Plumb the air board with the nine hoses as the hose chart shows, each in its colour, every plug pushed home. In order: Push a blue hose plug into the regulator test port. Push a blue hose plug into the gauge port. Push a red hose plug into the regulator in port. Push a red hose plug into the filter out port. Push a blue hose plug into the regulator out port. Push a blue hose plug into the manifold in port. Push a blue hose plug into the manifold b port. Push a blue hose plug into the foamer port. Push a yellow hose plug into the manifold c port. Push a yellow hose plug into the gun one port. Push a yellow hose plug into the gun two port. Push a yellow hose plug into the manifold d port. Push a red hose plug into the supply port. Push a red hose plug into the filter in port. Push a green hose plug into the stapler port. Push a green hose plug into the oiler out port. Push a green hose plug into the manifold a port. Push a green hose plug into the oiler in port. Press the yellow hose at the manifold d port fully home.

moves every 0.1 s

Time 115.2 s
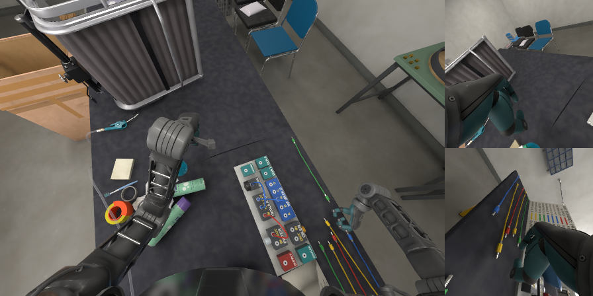C569 R640707236451586491518500402012t518528606i517566607m506544574r490540566e632608200 L476621311500600500500500400011t518472606i518435607m506457575r490459566e439642243 E500569

R540504479506476479500
R537504479508476479500
R533503480510476480500
R529503481511475481500e512461495
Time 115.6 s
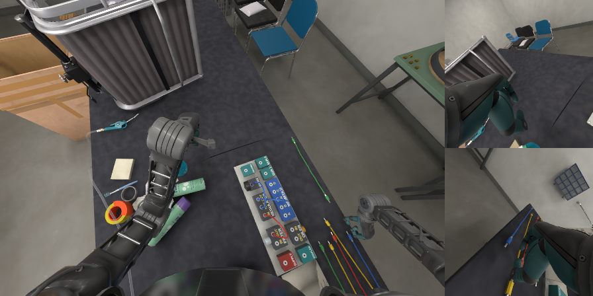C569 R657709227481598489550500413012t518528606i517566608m506544574r490540566e637594196 L476621311500600500500500400011t518472606i518435607m506457575r490459566e439642243 E500569

R525504482513475482500e507470490
R521505483515474484500e497487470
R516506483515476487500e482508444
R513504484514479489500e467522428
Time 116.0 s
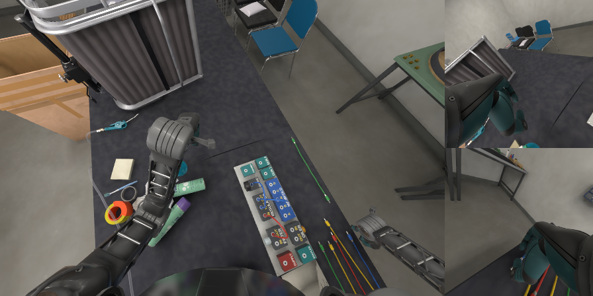C568 R670708223504600507578501437012t518528606i517566608m506544574r490540566e640585186 L479618312500600500501500400011t518472606i518435607m506457575r490459566e442639243 E500569

R511502486513481490500e457528429
R510502486514480491500e448528434
R509503485517476491500e441527440
R507505482518473492500e437527449
